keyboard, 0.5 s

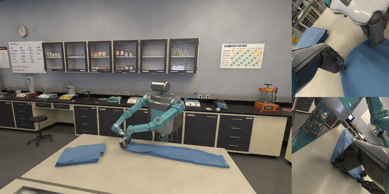R -178 759 1396, 25 96 -7, 94 -26 -23, 0, tips 14 33 125, 21 49 125, 4 48 126. L -203 761 1272, 19 98 -3, 97 -19 -15, 2, tips 15 -34 126, 21 -53 126, 4 -49 127. Base. Camera 778, 0 18 98, 100 -1 0

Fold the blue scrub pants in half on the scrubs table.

R> r2 x1 thumb 1 12 -7 index -1 -8 -5 middle 0 -5 -2 L> r2 x2 thumb 2 -13 -7 index 0 9 -5 middle 0 5 -3
